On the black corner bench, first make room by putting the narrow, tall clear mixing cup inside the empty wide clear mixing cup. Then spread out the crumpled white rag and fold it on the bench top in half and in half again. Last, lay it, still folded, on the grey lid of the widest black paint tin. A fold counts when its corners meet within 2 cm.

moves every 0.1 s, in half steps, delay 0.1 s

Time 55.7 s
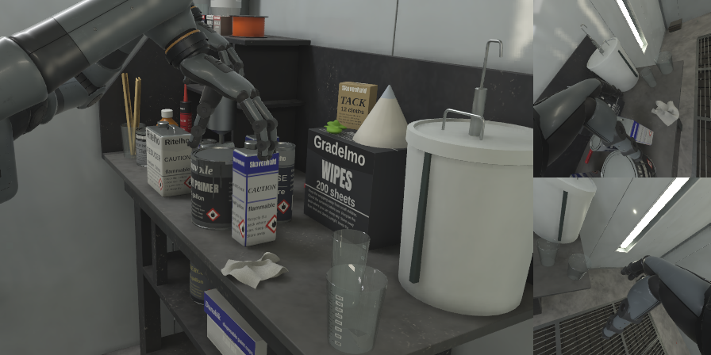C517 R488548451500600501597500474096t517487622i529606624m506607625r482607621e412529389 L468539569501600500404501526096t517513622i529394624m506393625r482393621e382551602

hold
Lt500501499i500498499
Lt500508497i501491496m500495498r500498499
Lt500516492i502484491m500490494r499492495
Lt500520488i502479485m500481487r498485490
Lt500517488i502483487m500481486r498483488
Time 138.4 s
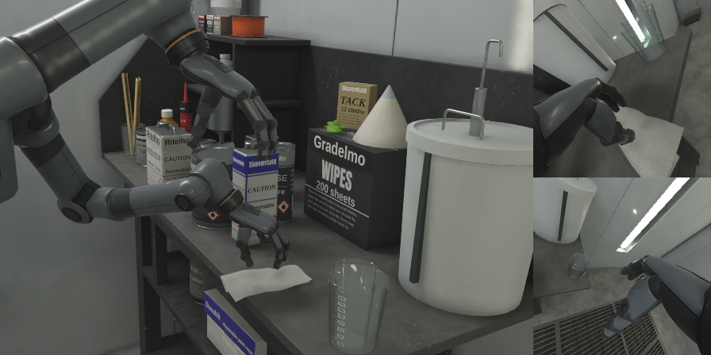C517 R488548450500600501597500474096t517487622i529606623m506607625r482607621e412529389 L502632526518598502403517516047t517485624i526422625m506422625r487459567e391614561

L480498476501470479500
L480498476501470479500
L478496477502470481500
L479498479502470481500
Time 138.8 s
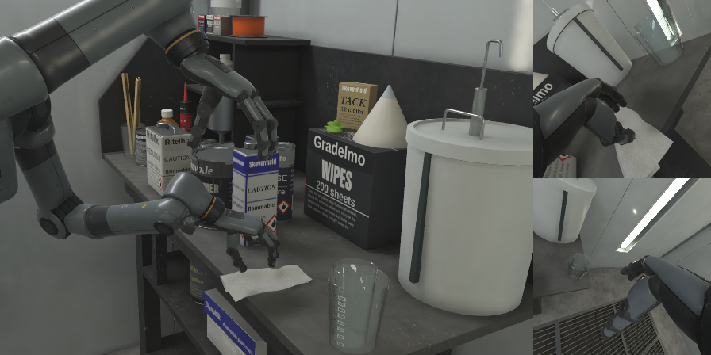C517 R488548450500600501597500474096t517487622i529606623m506607625r482607621e412529389 L498631521531595508405532495047t517485624i526422625m506422625r487460567e382619552

L481498478503470479500e472512460
L481500478503470479500e483506477
L481498478502472481500e493502490
L481498478502472481500e503500496
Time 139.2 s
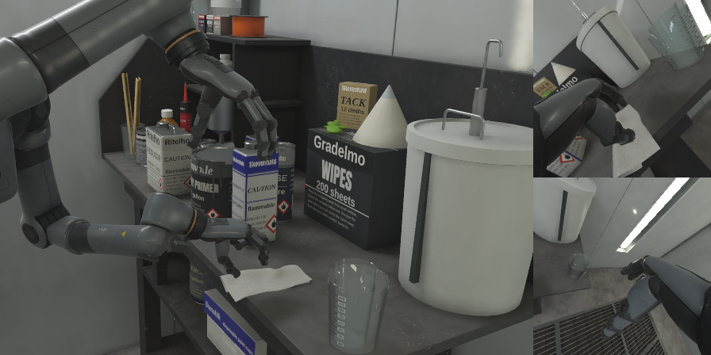C517 R488548450500600501597500474096t517487622i529606623m506607625r482607621e412529389 L494630517543589518415546475047t517485624i526422625m506422625r487460567e376622543

L483498477501472479500e509500496
L483500479500474482500e509502487
L489500487501484488500
hold
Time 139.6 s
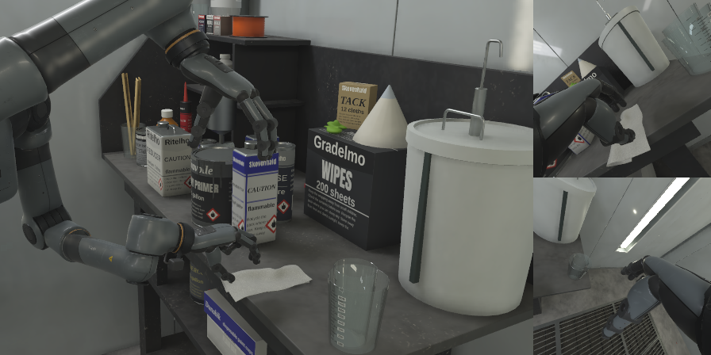C517 R488548450500600501597500474096t517487622i529606623m506607625r482607621e412529389 L491630513550582527428557460047t517485624i526422625m506422625r487460567e377622542

L500500500
hold
L498502501500500500500
L488510497507498488500
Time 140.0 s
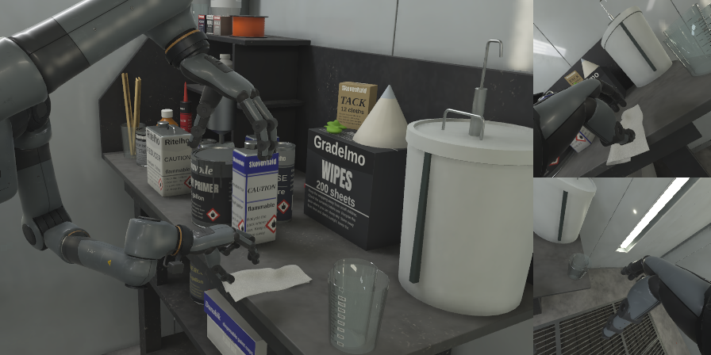C517 R488548450500600501597500474096t517487622i529606623m506607625r482607621e412529389 L490630512550582528429558460047t517485624i526422625m506422625r487460567e377622541

L476520492515498475500
L470528488518500469500
L472530487518500469500
L475532490518500469500
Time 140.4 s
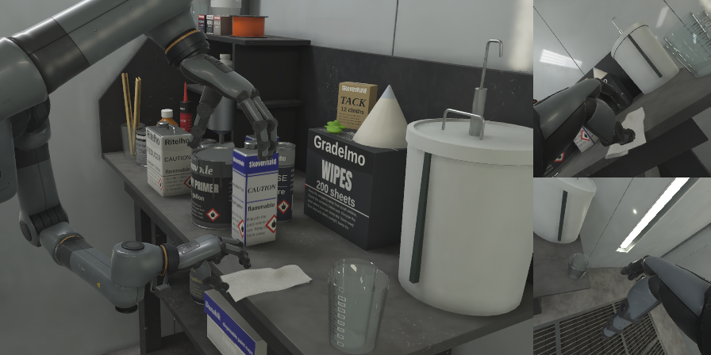C517 R488548450500600501597500474096t517487622i529606623m506607625r482607621e412529389 L486634511564568537441573466047t517485624i526422625m506422625r487459567e374622544

L480532492518500469500
L483536493518500467500
L490538494516500468500
L497538499518500469500
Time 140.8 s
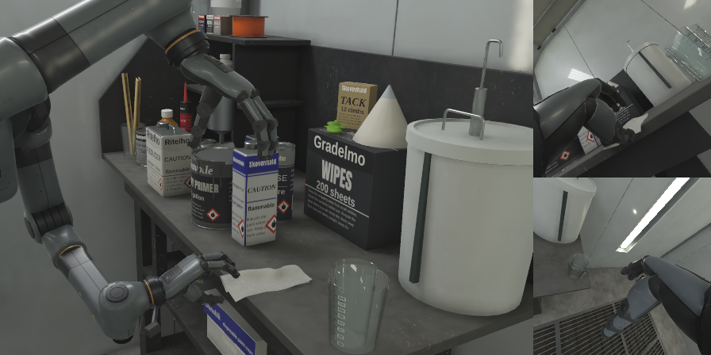C517 R488548450500600501597500474096t517487622i529606623m506607625r482607621e412529389 L482640509577545544461589477047t517485624i526422625m506422625r487459567e376621547

L504534503518500472500
L513526509513502481500
L525518515506502490500
L531510518
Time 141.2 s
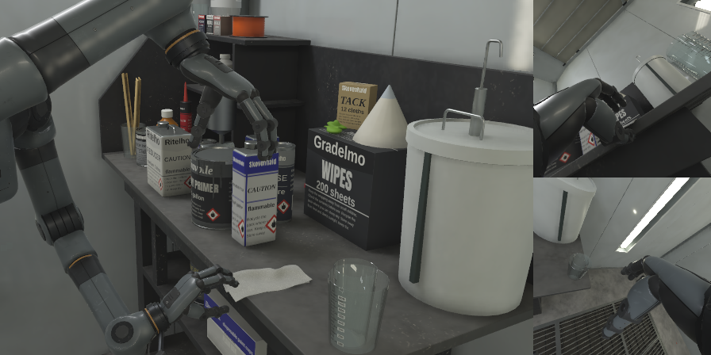C517 R488548450500600501597500474096t517487622i529606623m506607625r482607621e412529389 L484646511584525548478597488047t517485624i526422625m506422625r487459567e383621544

L529502519
L519500511
L506500504
hold
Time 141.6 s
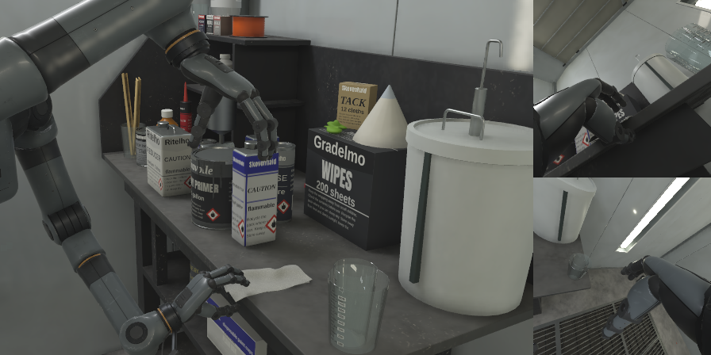C517 R488548450500600501597500474096t517487622i529606623m506607625r482607621e412529389 L489647514584524548479597488047t517485624i526422625m506422625r487459567e387621545

hold
L498500501t500495500i500505500m500505500
L498500501
L498500501t500495500i500505500m500505500
L498496501t500496500i500505500m500505500
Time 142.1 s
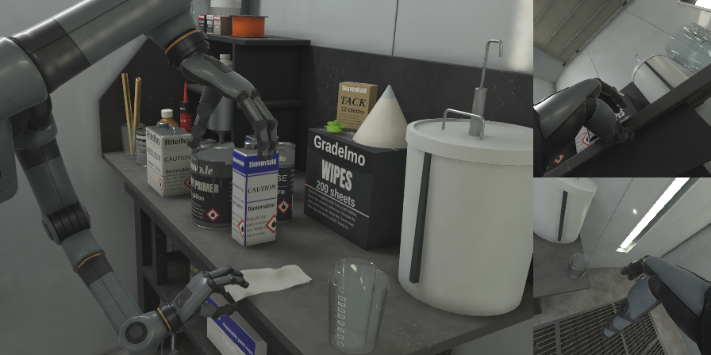C517 R488548450500600501597500474096t517487622i529606623m506607625r482607621e412529389 L489647514584525548479597488039t517481624i526426625m506426625r487459567e387621545

L500480504495502509500t500496500i500504500m500505500
L503464512491504518500t500495500i500504500m500505500
L499458521488510521500t500495500i500504500m500505500
L491462528489516519500t500495500i500504500m500505500
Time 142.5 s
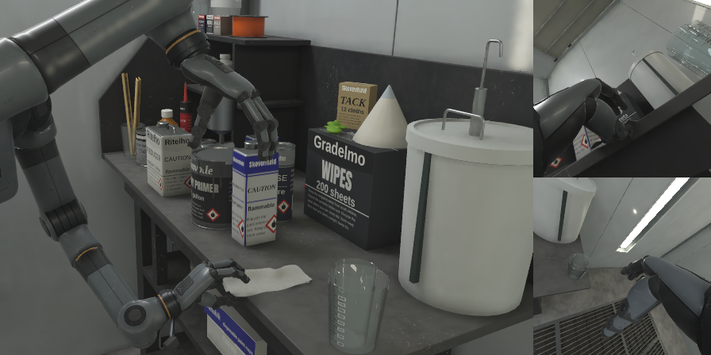C517 R488548450500600501597500474096t517487622i529606623m506607625r482607621e412529389 L489642515583534544470594484029t517476624i526431625m506432625r487459567e384620549

L486476540493522512500t500495500i500504500m500505500
L483490544496526506500t500495500i500505500m500505500
L483506535500522500500t500495500i500505500m500505500
L486514522502516495500t500495500i500505500m500505500
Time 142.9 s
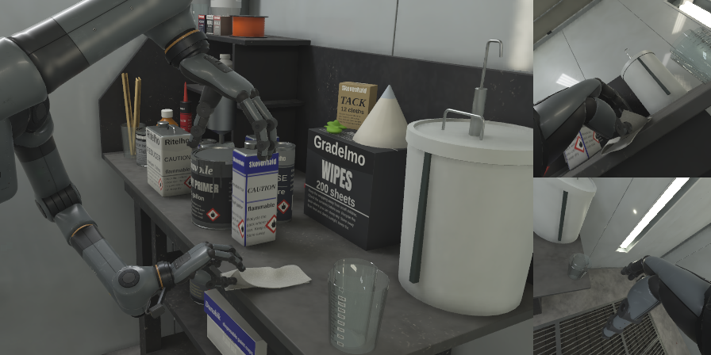C517 R488548451500600501597500474096t517487622i529606623m506607625r482607621e412529389 L486638523586543529459590486017t517470624i525436625m506438625r487459567e376615564

L494510510502508495500t500494500i500505500m500505500
Lt500494500i500505500m500506500
Lt500494500i500505500m500506500
Lt500494500i500505500m500506500
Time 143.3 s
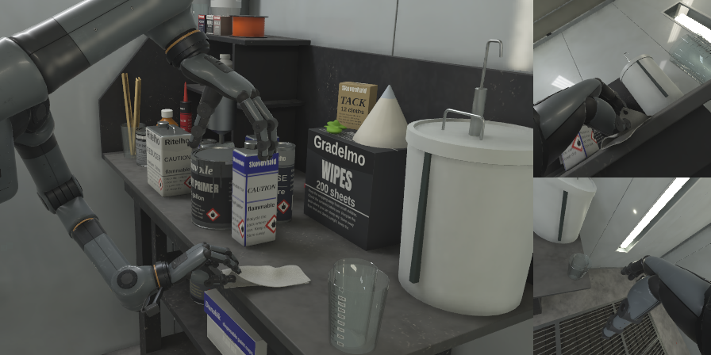C517 R488548450500600501597500474096t517487622i529606623m506607625r482607621e412529389 L485640525588541524461591489004t517464624i524442625m506444625r487459567e375611569

L498500501t500494500i500505500m500506500
Lt500494500i499506500m500506500
Lt500492499i499506499m500505499
L502496504501502502500t500493498i500503499
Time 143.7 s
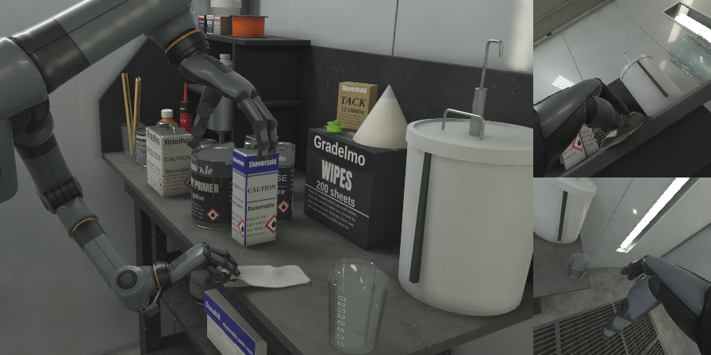C517 R488548450500600501597500474096t517487622i529606623m506607625r482607621e412529389 L485640525588541524461591489000t517462625i524447626m506449627r487459567e375611569

L503482512499508507500t501484495i499507498m500509496r500500498
L504472522497514512500t502477491i499510496m500512493r500500497
L505472533495520513500t503473490i499512495m500514492
L505478538497524512500r500500497
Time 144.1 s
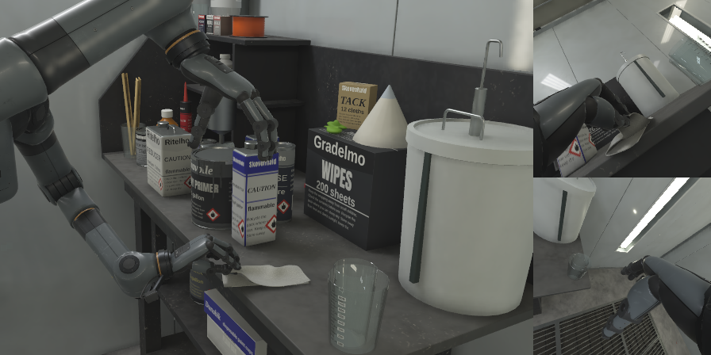C517 R488548450500600501597500474096t517487622i529606623m506607625r482607621e412529389 L486636527587547517454588491000t516460625i524450625m506449626r487459564e373608575

L505488542500524509500r500500497
L505498542500522504500
L505502538499522503500r500500497
L504502531499518503500
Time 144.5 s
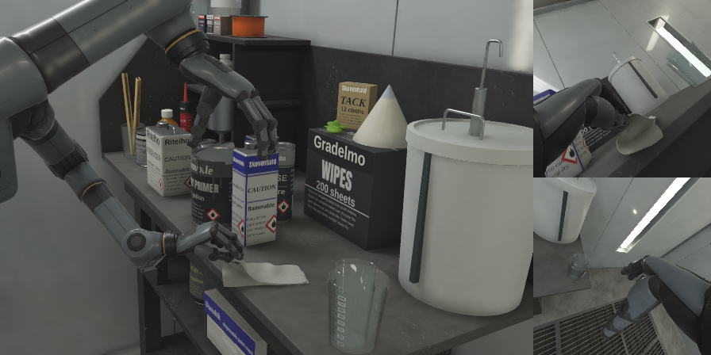C517 R488548451500600501597500474096t517487622i529606623m506607625r482607621e412529389 L487634536585552502448585499000t516459625i524449625m506449626r487459561e373595587

L502502519r500500497
Lr500499497
hold
hold
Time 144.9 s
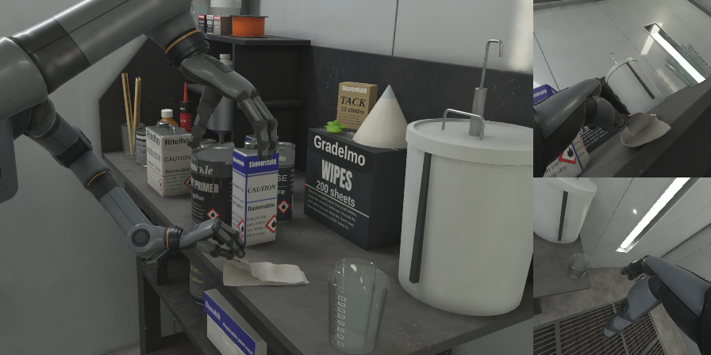C517 R488548451500600501597500474096t517487622i529606623m506607625r482607621e412529389 L487635539585553497447585501000t516459625i524449625m506449627r487459558e375588592

L491508486502494495500r500499499
L486516476501486488500
L484520472500484487500
L488518470500486487500r500499500
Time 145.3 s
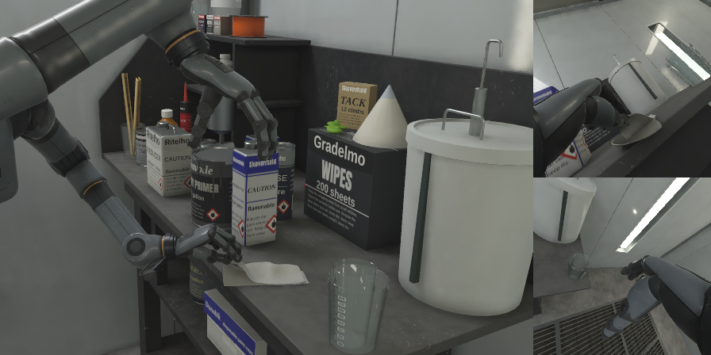C517 R488548451500600501597500474096t517487622i529606623m506607625r482607621e412529389 L485637536588548502452588499000t516459625i524449625m506449626r486458556e374593588

L489518472501488488500
L491514476502490490500
L495508485499494494500
hold
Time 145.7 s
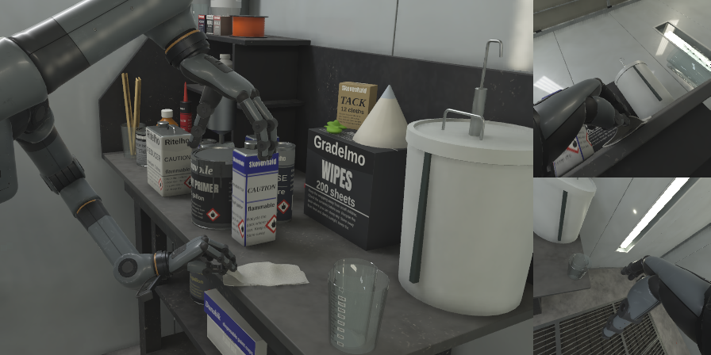C517 R488548450500600501597500474096t517487622i529606623m506607625r482607621e412529389 L483640531591541510459591496000t516459625i524449625m506449626r486457556e373602580

L500500500500500500500
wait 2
Lt503479492i499508497m500511494r500501501
Lt501493496i500499499m500501496r500502504
Lt501506498i501490500m500491498r500502507
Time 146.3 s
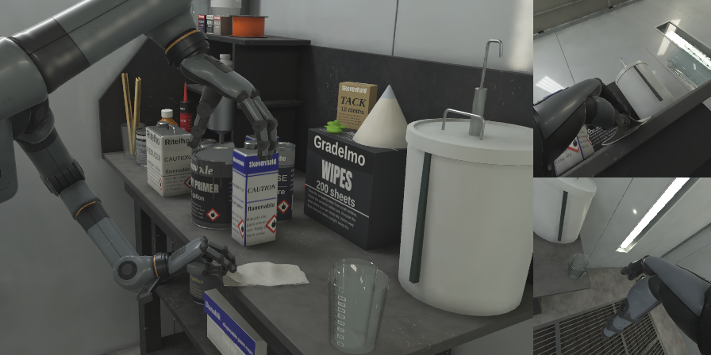C517 R488548450500600501597500474096t517487622i529606623m506607625r482607621e412529389 L483640531591541510460591495000t516459625i524449625m506449626r486457557e373603579

Lt500510499i501487501m500489498r500500507
Lt500512500i501488500m500489500r500500506
Lt500508500i501494499m500495500r500501504
Lt500503500i500499499
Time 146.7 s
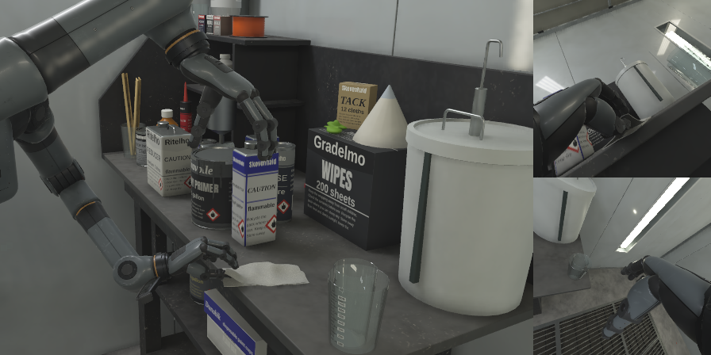C517 R488548450500600501597500474096t517487622i529606623m506607625r482607621e412529389 L483640531591541510460591495013t517467623i525437625m506438624r487459565e373603580

Li500501500m500501500
L488500497
L470498497t500501500i500499500m500499500
L461490497499500503500t500507500i501493500m500493500
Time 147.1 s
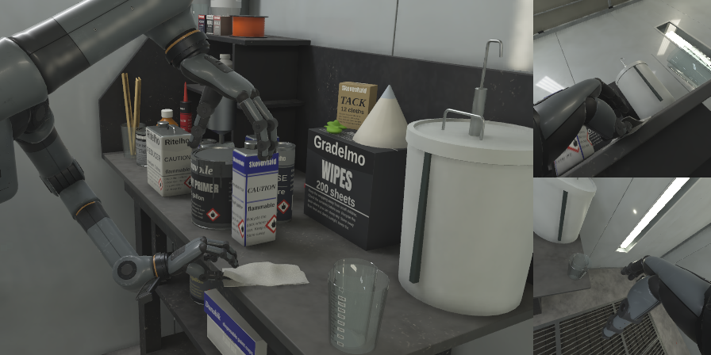C517 R488548450500600501597500474096t517487622i529606623m506607625r482607621e412529389 L482640530591541510460591495017t517470623i525436624m506437624r487460567e372603580

L463482498499500507500t500511500i501489500m500488500
L482472500498498519500i501490500
L503460501496498529500t500502500i500498500m500497500
L517454503497500535500t500502500i500498500m500498500
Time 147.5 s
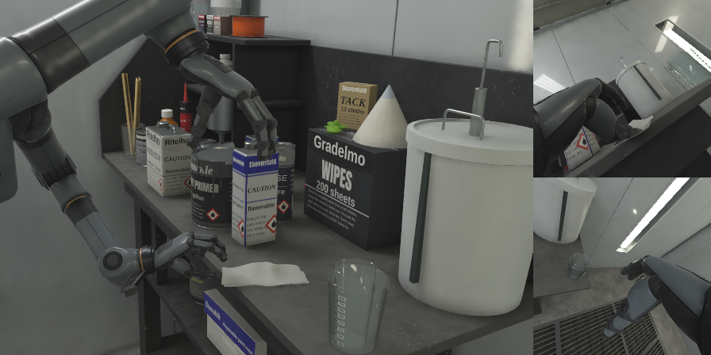C517 R488548450500600501597500474096t517487622i529606623m506607625r482607621e412529389 L475637530588547510453588494036t517479623i526427624m506427624r487460567e366600583

L523458507497500535500t500507500i501493500m500494500
L528468509495500536500t500512500i501488500m500489500e508486512
L531478510495500536500e525486515
L535486512496500537500
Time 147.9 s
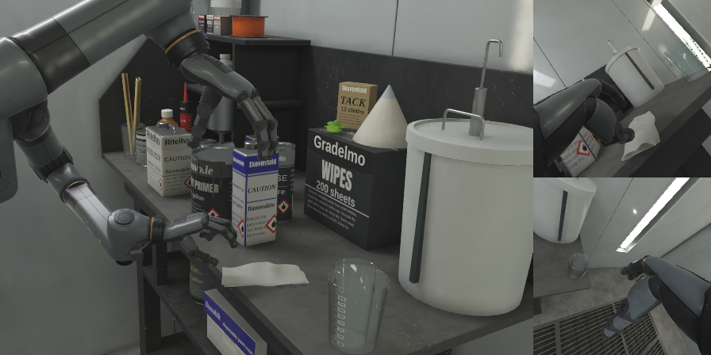C517 R488548450500600501597500474096t517487622i529606623m506607625r482607621e412529389 L480629531572569508432572491049t517485624i527420625m506420625r487460567e365596586

L538494515496500537500m500498500
L543498515496500537500
L543500515496498537500
L543500515496498537500e572464517
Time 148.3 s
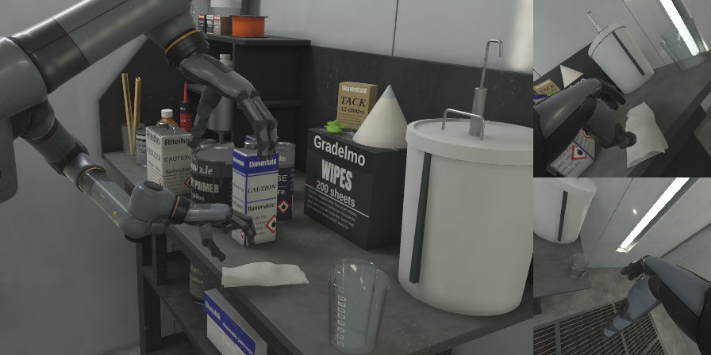C517 R488548450500600501597500474096t517487622i529606623m506607625r482607621e412529389 L487628534551586505415551490060t517491623i527415624m506415624r487460567e375592589

L543498515496500537500
L541500516496498537500
L538500515497498535500
L527498509497500526500
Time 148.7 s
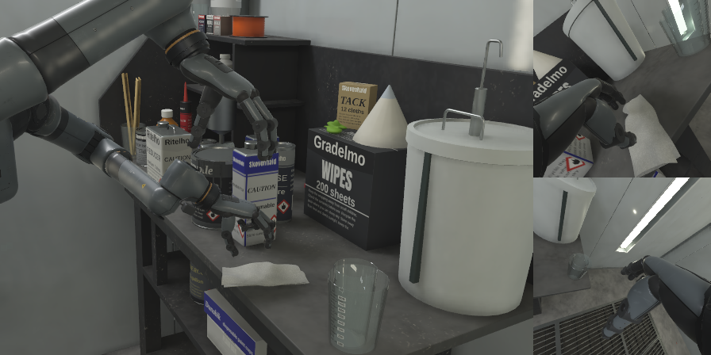C517 R488548450500600501597500474096t517487622i529606623m506607625r482607621e412529389 L496628537525597503404525487060t517491623i527415624m506415624r487460567e391585591

hold
hold
hold
L501502502
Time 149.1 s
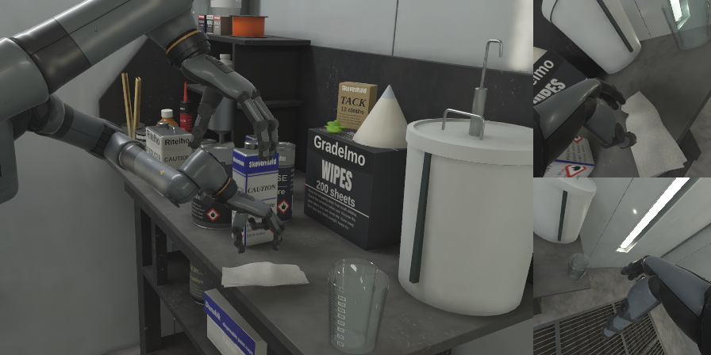C517 R488548450500600501597500474096t517487622i529606623m506607625r482607621e412529389 L499628538514599502402514487060t517491623i527415624m506415624r487460567e396582591

L514510507500504504500t500501500i500499500m500499500
L529520510500510509500
L543530515500516513500
L546536518499518516500m500499500
